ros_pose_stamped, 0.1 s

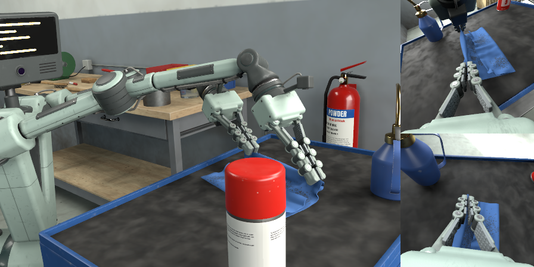R 793 -514 50, 33 -57 -75, -87 -50 0, 3. L 706 -338 52, 35 -78 -52, -91 -41 0, 3. Camera 576 -1196 331, 3 96 -27, 100 -4 -6
right_pose: {position: {x: 0.7927, y: -0.5137, z: 0.0497}, orientation: {x: 0.811, y: -0.468, z: 0.303, w: 0.175}}
right_gripper: {position: 0.0026}
left_pose: {position: {x: 0.7064, y: -0.3376, z: 0.0523}, orientation: {x: 0.731, y: -0.473, z: 0.412, w: 0.269}}
left_gripper: {position: 0.0026}

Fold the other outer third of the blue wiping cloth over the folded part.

right_pose: {position: {x: 0.7877, y: -0.5177, z: 0.0558}, orientation: {x: 0.813, y: -0.468, z: 0.298, w: 0.174}}
right_gripper: {position: 0.0000}
left_pose: {position: {x: 0.6986, y: -0.3400, z: 0.0596}, orientation: {x: 0.734, y: -0.468, z: 0.414, w: 0.266}}
left_gripper: {position: 0.0057}
